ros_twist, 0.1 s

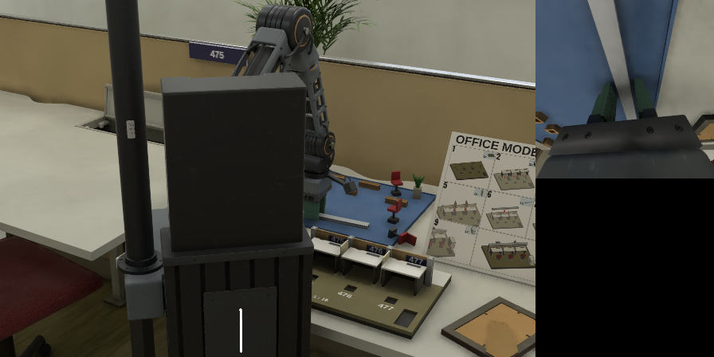R 340 -267 24, 0 0 -100, -81 58 0, 31. Base. Camera -1267 136 812, 91 -16 -39, -17 -99 0

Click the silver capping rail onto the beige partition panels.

twist: {linear: {x: 0.000, y: -0.001, z: 0.007}, angular: {x: 0.00, y: 0.00, z: 0.00}}
gripper: {position: 0.000}
cmd_vel: {linear: {x: 0.000, y: 0.000}, angular: {z: 0.00}}
